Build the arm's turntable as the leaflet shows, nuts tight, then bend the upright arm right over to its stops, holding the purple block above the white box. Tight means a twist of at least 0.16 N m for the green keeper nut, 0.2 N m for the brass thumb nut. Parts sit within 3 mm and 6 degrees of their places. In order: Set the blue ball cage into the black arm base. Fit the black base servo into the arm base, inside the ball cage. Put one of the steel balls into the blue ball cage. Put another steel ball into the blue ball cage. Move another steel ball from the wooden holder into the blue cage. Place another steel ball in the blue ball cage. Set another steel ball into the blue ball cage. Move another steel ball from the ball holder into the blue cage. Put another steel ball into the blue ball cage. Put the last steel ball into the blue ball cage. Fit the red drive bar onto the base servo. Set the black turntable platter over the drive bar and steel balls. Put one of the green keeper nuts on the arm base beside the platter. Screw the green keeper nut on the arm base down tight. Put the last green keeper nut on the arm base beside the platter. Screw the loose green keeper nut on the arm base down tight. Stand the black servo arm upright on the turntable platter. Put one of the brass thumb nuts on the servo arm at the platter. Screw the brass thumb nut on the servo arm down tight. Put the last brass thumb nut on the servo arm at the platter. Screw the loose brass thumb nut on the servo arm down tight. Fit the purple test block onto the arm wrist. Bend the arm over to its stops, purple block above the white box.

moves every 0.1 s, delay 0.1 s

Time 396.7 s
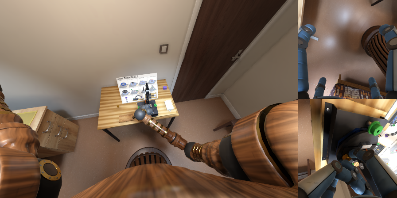C557 R500721361522582552533443575000t500533617i519499681m500494652r480501682e572674266 L336642201500600500519500598195t500610679i610500679m500390679r390500679e351567303

R499500500501521500500
R500501500500520499500e434497473
R500501500500518499500
hold
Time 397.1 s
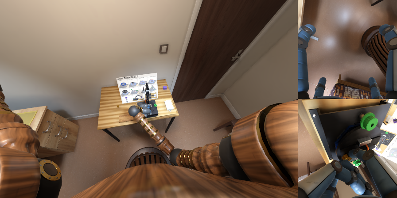C557 R499721361537583543554443562000t500533617i519500681m500494652r480501682e547675256 L336641201500600500519500598195t500610679i610500679m500390679r390500679e351567302

R501500499501503499500
R503500499501501500500
hold
hold
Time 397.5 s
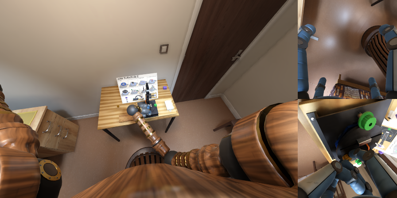C557 R499721361540582541558443559000t500533617i519500681m500494652r480501682e539674253 L336641201500600500519500598195t500610679i610500679m500390679r390500679e351567303

Rt500501503i507500500r494500501
Rt500501504r493500500
Rt500501505i507500500r493500500
Ri507500500r494500500
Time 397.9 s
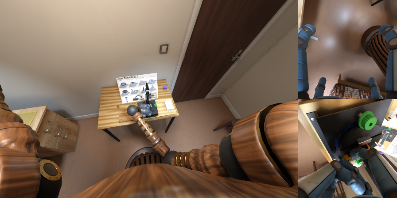C557 R499721361540582541557443558000t500534616i524500681m500494652r476501682e539674253 L336641201500600500519500598195t500610679i610500679m500390679r390500679e351567303

Ri505500499m500492493r496499499
Rt500500502i503500499r497499499
Ri501500499m500492493r498499498
Rr499500498
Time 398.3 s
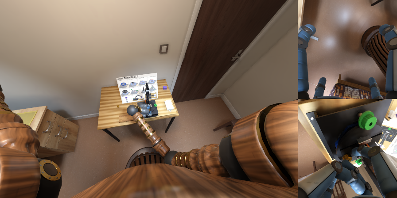C557 R499721361540582541558443558000t500533617i529500680m500493651r471500680e539674253 L336641201500600500519500598195t500610679i610500679m500390679r390500679e351567302

Rt500501503i500500499m500492493
Rt500501504
hold
Rt500501505
R501500499500499500500
R502500499500492500500
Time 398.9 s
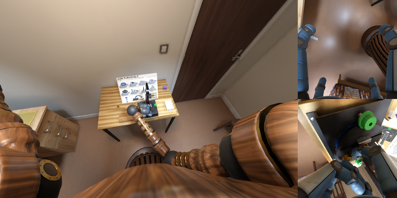C557 R499721361540582541557443559000t500533617i529500679m500493651r470500679e539674253 L336641201500600500519500598195t500610679i610500679m500390679r390500679e351567303

R503499499500485500500t500501502
R504499499500481500500e558504526
R504499499500479500500e559499527
R505500498499478500500t500501503e553496519
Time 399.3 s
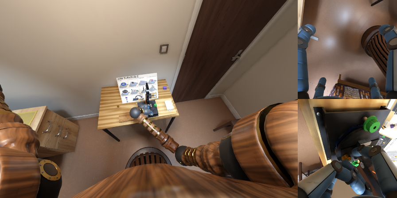C557 R500721361528581551539442571000t500533617i529500679m500493651r470500679e563675263 L336641201500600500519500598195t500610679i610500679m500390679r390500679e351567303

R503501497499477501500t500501504e546495510
R503501497499476501500t500501505e543495504
R504500498499472500500
R506499499499467500500e557485512
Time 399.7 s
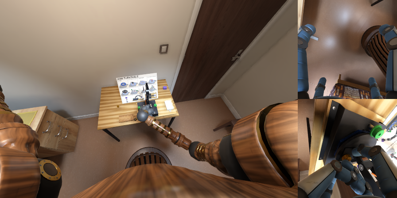C557 R500721361508581557510442581000t500533617i529500679m500493651r470500679e584672268 L336642201500600500519500598195t500610679i610500679m500390679r390500679e351567302

R506499499499464501500t500501505e553484502
R506500500499462501500t500501502e552481503
R506500500500461501500e556473519
R505500501500462501500e556465533
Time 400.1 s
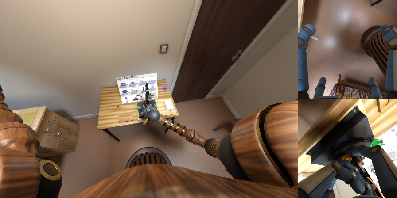C557 R501721361477582553465443574000t500533617i529500679m500493651r470500679e607663272 L336641201500600500519500598195t500610679i610500679m500390679r390500679e351567303

R504499502499464501500t500501503e550460543
R504499503499465501500t500501504e540460544
R504499503499468501500t500501505e530464538
R504498502500472502500e523463540
